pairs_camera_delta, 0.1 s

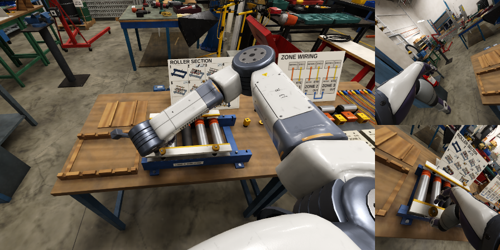R -101 91 622, 0 69 73, 17 -72 68, 39, tips 16 19 124, 23 73 125, 6 74 125, -10 40 66, -21 39 59. L -530 57 188, -19 35 92, 41 88 -25, 96, tips 15 12 123, 21 -106 124, 4 -106 125, -13 -107 122, -28 -104 102. Base. Camera 660, 0 -69 -72

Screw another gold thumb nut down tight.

R: position x=+0 y=+3 z=+5 rotation rx=+0.0 ry=-6.2 rz=-6.5 grip=+1 thumb thumb_x=+0 thumb_y=+0 thumb_z=+0 index index_x=+0 index_y=+0 index_z=+0 middle middle_x=+0 middle_y=+0 middle_z=+0 ring ring_x=+0 ring_y=+0 ring_z=+0 little little_x=+0 little_y=+0 little_z=+0 | L: position x=+0 y=+0 z=+0
